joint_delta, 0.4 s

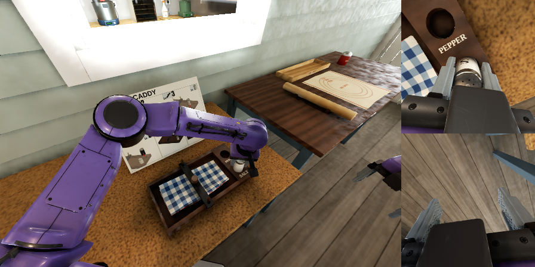R joints 170 15 -27 113 6 -60 -122, 401 -450 141, 0 1 -100, 91 41 1, 94. L joints 112 -1 64 81 -52 -79 102, 509 -79 58, 21 1 -98, 5 -100 0, 41. Torso joints 655. Base. Camera 131 13 574, 70 12 -70, 17 -99 0

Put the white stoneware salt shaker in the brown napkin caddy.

R499500500499500500500500 L496499495503493509500490 B500500500
